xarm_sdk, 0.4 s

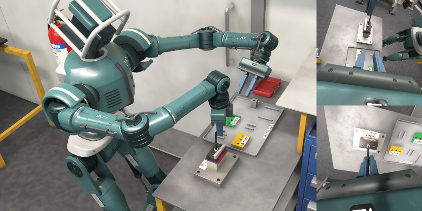R 506 18 189, 0 0 -100, -34 94 0, 5. L 517 222 221, -19 -69 -70, -98 18 10, 24. Base. Camera 936 -938 1117, -46 65 -60, 86 49 -12
right.set_servo_cartesian([506.2, 18.4, 188.8, 179.9, 0.0, -160.3])
right.set_gripper_position(40)
left.set_servo_cartesian([517.2, 222.3, 221.4, 172.2, -44.9, -94.7])
left.set_gripper_position(183)
base.move(0.0, 0.0, 0.0)

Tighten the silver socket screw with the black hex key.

right.set_servo_cartesian([506.8, 14.5, 187.8, 180.0, -0.1, -177.0])
right.set_gripper_position(0)
base.move(-0.1, 0.2, 0.0)
